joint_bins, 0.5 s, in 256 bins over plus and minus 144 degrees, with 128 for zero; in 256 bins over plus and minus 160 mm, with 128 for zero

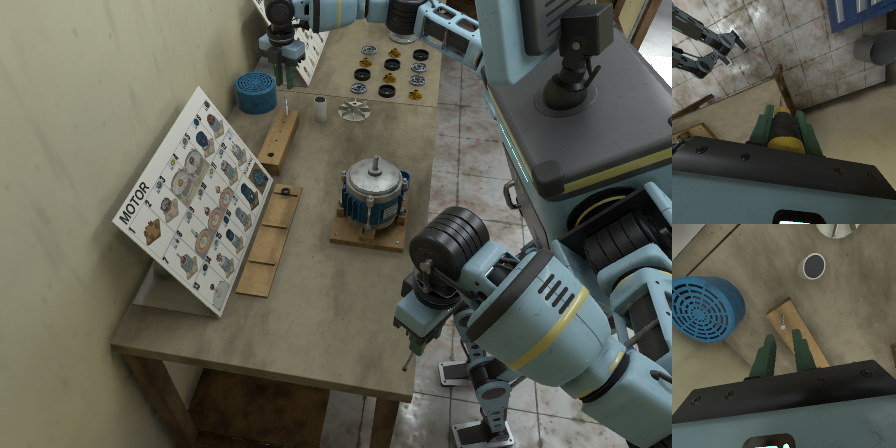R joints 127 53 -102 58 97 -92 -51, 586 -506 144, 0 0 -100, -82 57 0, 24. L joints 155 69 -107 117 112 -103 -2, 393 351 257, 0 0 -100, 77 64 0, 29. Torso joints 424. Base. Camera 559 726 927, -6 -67 -74, -100 9 1

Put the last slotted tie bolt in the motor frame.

125 128 128 128 128 131 128 55 128 128 128 128 128 128 128 0 128 128 128 128
